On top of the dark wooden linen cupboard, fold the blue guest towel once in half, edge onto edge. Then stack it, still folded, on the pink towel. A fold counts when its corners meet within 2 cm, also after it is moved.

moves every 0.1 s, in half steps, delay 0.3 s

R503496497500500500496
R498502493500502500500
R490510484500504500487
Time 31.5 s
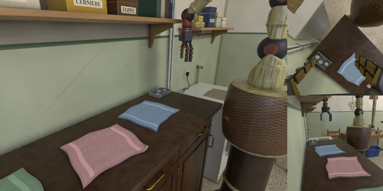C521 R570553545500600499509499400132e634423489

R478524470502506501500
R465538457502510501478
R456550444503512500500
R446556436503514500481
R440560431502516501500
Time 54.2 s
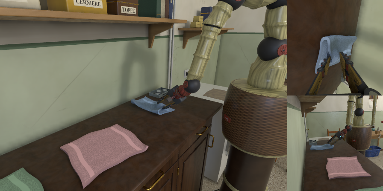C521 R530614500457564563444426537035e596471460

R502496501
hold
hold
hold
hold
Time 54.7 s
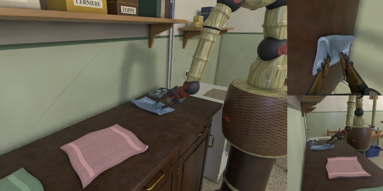C521 R530614500456562565445424535035e595472460

R503498503
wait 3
R503494503503502505500
R502490504508504512500
R503486503515506520500
R502482504517508527500
R503482503516510531500
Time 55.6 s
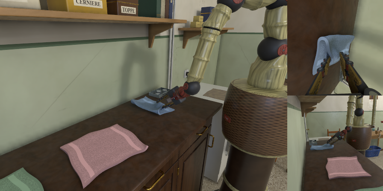C521 R530613501455559567448421534035e595474459

R502484504515510535500
R503486505511510537500
R505490507510508536500
R503492505507504523500
R503496503
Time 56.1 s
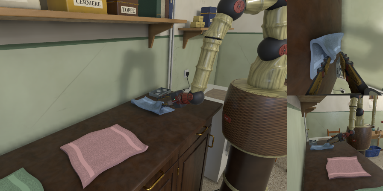C521 R530610501448536578474407526035e594484454

R502494501500500503500
hold
R503498503
hold
hold
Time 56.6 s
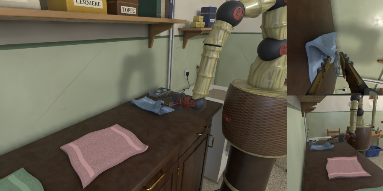C521 R530609502446528580485404524035e594488453

hold
R506498505491506511500
R509498508483510525500e500502503
R511496509479512532500
R511496509479510532497
R509498508479510532500
R509500508479510532500
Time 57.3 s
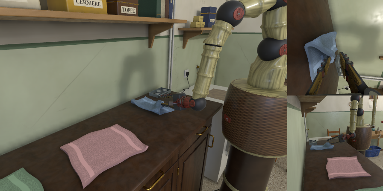C521 R531609502447528580496405531035e594488453

R508500506478512534500
R509500508479512532500
R511500506478512531500
R511500506478510531500
R508500506478510534500
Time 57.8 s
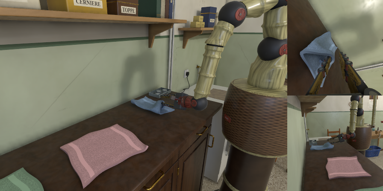C521 R533609504447528580526416547032e597489454

R511502506479512532500
R508500506479512532500
R507502503479512532500
R507502503479512532500
R509502505479510532497
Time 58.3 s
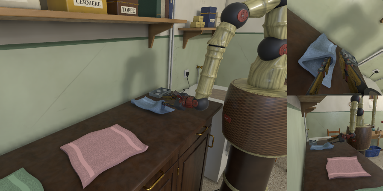C521 R535610505447528580554439558032e600490455

R506502505479510532500
R506502505478510531500
R505502504478512531500
R506502502479512532500
R506502502479512532500
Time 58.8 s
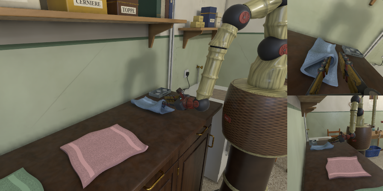C521 R536612505447528580573468560031e602492456

R504502501481510531500
R503500503486506520500
hold
R503498503
hold
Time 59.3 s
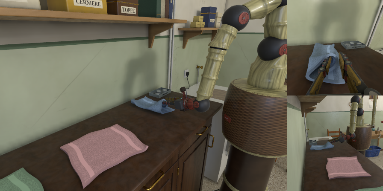C521 R537613505447528580583498556029e601492456

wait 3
R499498502500500500492
R496498499498500499484
R494500498
R496500499500500500480
R496500502
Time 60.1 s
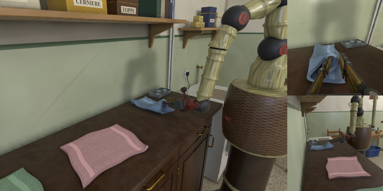C521 R536613505447529580583498556026e601493456

R494498501
hold
R502498501500500500497
hold
hold
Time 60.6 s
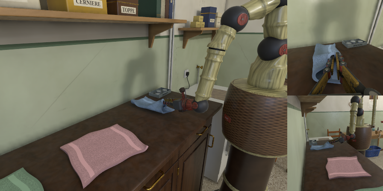C521 R534614505447528580583498556005e600493455

hold
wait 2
R503498503503498493500
R505496504512492482500
R505494504517488473500
R507494503519486469500
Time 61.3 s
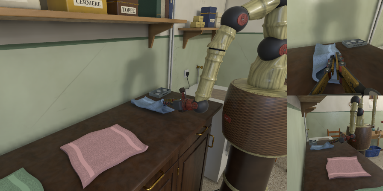C521 R535614505447528580583497556003e600493455

R507494501521486471500
R510496500522486469500
R507494498522486469500
R508494496522486469500
R511496496521486471500
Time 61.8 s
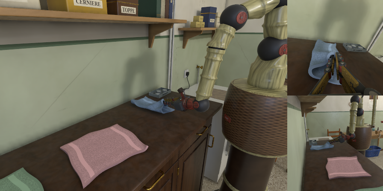C521 R536613505445529578572469562003e599491455

R511496496521486471500
R509494495522486469500
R509496495522486469500
R509496495522486469500
R511498493522486469500
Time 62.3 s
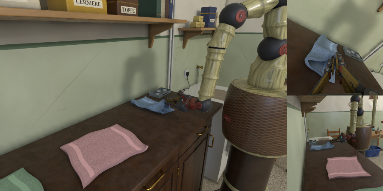C521 R538612503443529577550438560003e597490454

R509498492523486472500
R509498492523486472500
R508496493523486472500
R508498493524486470500
R507500495524486470500
